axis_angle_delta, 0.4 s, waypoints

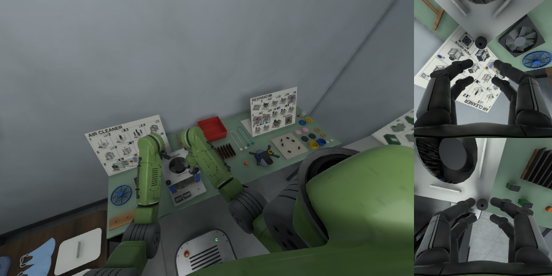R 447 -100 197, 0 0 -100, 33 -94 0, 26, tips 18 -21 146, 18 21 146, -18 21 146, -18 -21 146. L 590 106 232, 47 19 -86, -71 66 -25, 36, tips 19 26 147, 18 -26 147, -18 -26 147, -18 25 146. Base. Head -21 52. Camera 104 -27 888, 58 -22 -79, -35 -94 0

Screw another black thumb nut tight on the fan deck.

right position: 0.0 0.0 0.0; gripper: 2.6; thumb: 0.0 0.0 0.0; index: 0.0 0.0 0.0; middle: 0.0 0.0 0.0; ring: 0.0 0.0 0.0
left position: 0.2 -2.0 -1.3; rotation: -0.47 0.50 0.73 34.2; thumb: 0.0 0.0 0.0; index: 0.0 0.0 0.0; middle: 0.0 0.0 0.0; ring: 0.0 0.0 0.0
base: 0.0 0.0 0.0
head: 0.1 0.0
